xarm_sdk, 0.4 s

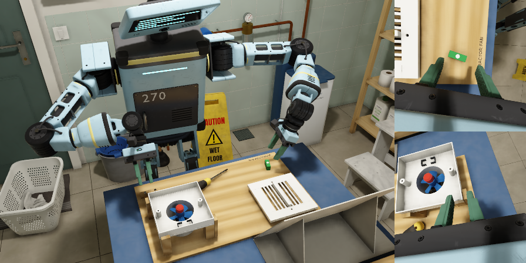R 429 -142 158, 70 4 -71, 6 -100 0, 25. L 324 383 87, -5 -41 -91, -100 9 2, 61. Base. Camera 1322 -148 988, -79 17 -59, 24 97 -3
right.set_servo_cartesian([429.2, -141.7, 158.1, -179.9, -44.9, 3.5])
right.set_gripper_position(195)
left.set_servo_cartesian([324.3, 383.0, 87.3, 179.0, -24.4, -94.5])
left.set_gripper_position(471)
base.move(0.0, 0.0, 0.0)

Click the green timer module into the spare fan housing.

left.set_servo_cartesian([329.2, 368.8, 48.9, 179.9, -24.1, -101.2])
base.move(-0.2, 0.2, 0.0)
